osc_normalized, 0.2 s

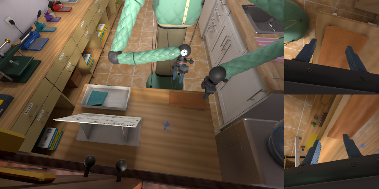R 535 36 94, 43 -6 -90, 70 66 29, 53. L 617 223 75, -6 0 -100, 100 0 -6, 70. Base. Camera 1157 -110 868, -52 -11 -85, -12 99 -5

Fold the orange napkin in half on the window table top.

[-0.051, 0.017, 0.002, -0.045, -0.115, 0.178, 0.04, 0.028, -0.001, -0.025, 0.000, -0.025, 0.000, -0.27, 0.000, 0.000, 0.000]
